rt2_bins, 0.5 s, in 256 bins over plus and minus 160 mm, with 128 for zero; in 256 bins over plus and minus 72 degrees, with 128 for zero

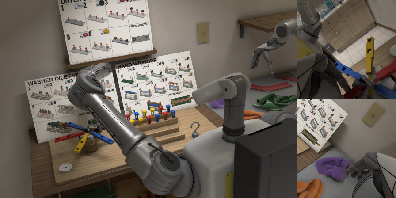R 460 -513 250, 0 0 -100, 100 0 0, 104, tips 9 -10 133, 25 112 135, 7 113 135, -11 113 131. L 625 250 112, -4 -3 -100, 100 -8 -4, 5, tips 16 -35 134, 18 -64 136, 7 -49 68, -11 -46 60. Base. Camera -627 596 826, 82 -39 -42, -46 -89 -8

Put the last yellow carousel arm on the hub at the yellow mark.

0 128 128 128 128 128 128 0 128 128 128 128 128 128 128 128 128 128 128 128 128 128 132 128 128 128 233 128 130 128 127 124 128 128 129 133 128 129 135 128 128 128
